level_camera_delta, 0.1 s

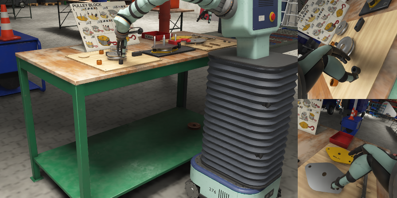R 365 252 2151, -40 85 -35, -66 0 75, 59, tips 13 -9 103, 13 89 104, 5 36 62. L -127 341 1516, 0 100 -1, 32 0 -95, 40, tips 13 -13 104, 18 -65 105, 3 -66 105. Base. Camera 1248, 0 35 94, 100 -1 0

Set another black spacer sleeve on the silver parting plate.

R509500514500500500500t500499500i500500500m500500500 L509500514500500500500t500500500i500500501m500500501 B496514500
